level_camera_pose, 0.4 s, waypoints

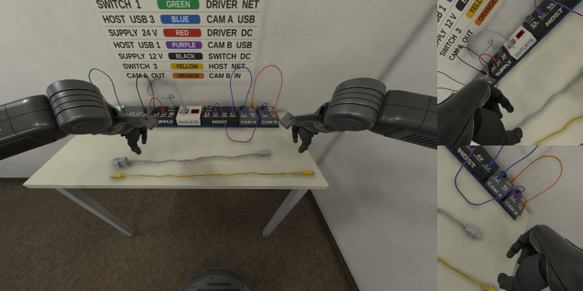R 256 325 337, 19 98 0, -1 0 100, 16, tips 15 25 124, 15 69 126, 6 43 75, -9 40 66, -21 39 60. L -245 322 328, -14 99 2, 0 2 -100, 16, tips 15 -25 125, 15 -69 125, 6 -44 75, -10 -40 66, -21 -39 59. Base. Head 0 35. Camera 467, 0 70 71, 100 0 0
R564581334519598500499500600016t500500500i500500500m500500500r500500500l500500500 L439580332486599502500502400016t500500500i500500500m500500500r500500500l500500500 B500500500 E500500

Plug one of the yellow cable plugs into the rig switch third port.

R575590332558581503496499600017t500499500m499500499 L419590328442582500500500400017
